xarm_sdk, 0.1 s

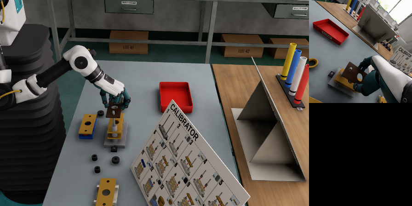R 450 -340 951, 0 0 -100, 99 -10 0, 46, tips 15 17 124, 23 77 125, 6 77 125, -10 42 56, -22 41 51. Base. Camera 498 -1347 1683, 8 81 -58, 100 -8 3
arm.set_servo_cartesian([450.3, -340.1, 951.1, 179.9, -0.1, 84.2])
arm.set_gripper_position(403)
arm.move_thumb(14.8, 16.8, 124.3)
arm.move_index(23.4, 77.3, 125.4)
arm.move_middle(6.2, 77.5, 125.0)
arm.move_ring(-9.9, 42.1, 56.2)
arm.move_little(-21.7, 41.3, 50.9)
base.move(0.0, 0.0, 0.0)

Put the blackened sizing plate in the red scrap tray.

arm.set_servo_cartesian([449.6, -339.4, 961.5, 179.9, 0.0, 84.2])
arm.set_gripper_position(271)
arm.move_thumb(19.0, 58.8, 110.0)
arm.move_index(21.5, 55.0, 120.4)
arm.move_middle(5.1, 56.1, 118.2)
arm.move_ring(-10.1, 41.4, 56.5)
arm.move_little(-21.3, 41.3, 50.9)
